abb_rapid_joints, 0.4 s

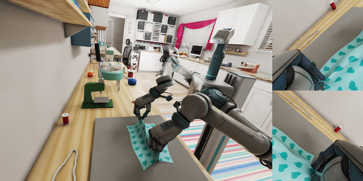R joints 120 -20 77 72 68 75 -128, 440 304 63, 0 0 -100, 91 42 0, 1, tips 17 37 120, 25 53 120, 6 53 122, -8 29 64, -17 31 57. L joints 112 125 90 131 -76 -96 58, 353 483 63, -1 0 -100, -91 -41 1, 0, tips 15 -39 122, 24 -51 120, 6 -51 123, -8 -28 64, -17 -31 56. Torso joints 627. Camera 402 848 431, 13 -92 -37, -98 -19 11
T_ROB_R: MoveAbsJ [120.2,-19.8,77.2,72.4,68.0,74.7,-128.0], vmax, fine, tool0;
T_ROB_R: g_MoveTo 0.7;
T_ROB_R: Set_thumb [16.8,37.3,120.4];
T_ROB_R: Set_index [24.6,53.1,120.4];
T_ROB_R: Set_middle [6.3,53.0,122.1];
T_ROB_R: Set_ring [-7.5,29.2,64.1];
T_ROB_R: Set_little [-17.0,30.6,56.7];
T_ROB_L: MoveAbsJ [111.8,125.0,90.5,131.4,-76.4,-96.1,58.3], vmax, fine, tool0;
T_ROB_L: g_MoveTo 0.0;
T_ROB_L: Set_thumb [14.6,-38.8,121.9];
T_ROB_L: Set_index [23.6,-50.9,119.9];
T_ROB_L: Set_middle [5.9,-51.1,122.6];
T_ROB_L: Set_ring [-7.6,-28.3,64.3];
T_ROB_L: Set_little [-16.6,-30.8,56.1];
Set_torso [626.9];

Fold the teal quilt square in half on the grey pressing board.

T_ROB_R: g_MoveTo 0.0;
T_ROB_R: Set_thumb [16.7,51.9,114.5];
T_ROB_R: Set_index [21.7,43.6,116.5];
T_ROB_R: Set_middle [5.5,44.8,118.0];
T_ROB_R: Set_ring [-7.9,29.2,63.5];
T_ROB_R: Set_little [-16.8,30.6,57.6];
T_ROB_L: MoveAbsJ [111.9,126.4,90.9,132.8,-76.1,-96.3,58.2], vmax, fine, tool0;
T_ROB_L: Set_thumb [16.7,-52.0,116.6];
T_ROB_L: Set_index [22.0,-46.2,117.9];
T_ROB_L: Set_middle [5.6,-46.5,119.8];
T_ROB_L: Set_ring [-8.2,-28.9,64.5];
T_ROB_L: Set_little [-16.3,-31.3,58.0];
